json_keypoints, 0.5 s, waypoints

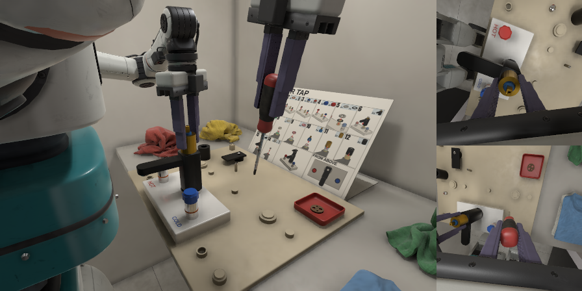R 395 -112 303, 0 21 -98, 0 -98 -21, 29. L 332 99 187, 0 -1 -100, 88 47 0, 41. Base. Camera 117 -397 382, 49 79 -36, 85 -53 -2
{"right": {"points": [395.5, -137.0, 419.8, 395.2, -87.8, 307.7, 395.3, -135.3, 297.4]}, "left": {"points": [332.4, 99.4, 307.0, 359.3, 112.8, 187.0, 305.6, 84.4, 187.1]}, "base": [0.0, 0.0, 0.000]}

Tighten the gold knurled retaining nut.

{"right": {"points": [395.6, -138.6, 419.7, 395.1, -101.6, 305.1, 395.3, -121.4, 300.5]}, "left": {"points": [332.5, 99.9, 308.0, 368.7, 118.2, 187.9, 296.4, 80.0, 188.1]}, "base": [-0.2, 0.0, 0.000]}
